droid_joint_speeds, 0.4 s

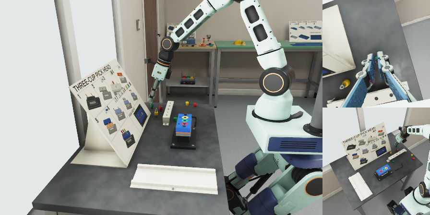R joints 35 23 13 109 2 29 161, 540 -189 905, 34 -3 -94, -9 -100 0, 9. Torso joints 280. Camera 389 923 1314, 9 -92 -38, -100 -8 -2

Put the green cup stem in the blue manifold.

[0.00, -0.03, 0.00, -0.02, 0.01, 0.05, 0.00, 1.00, 0.000]
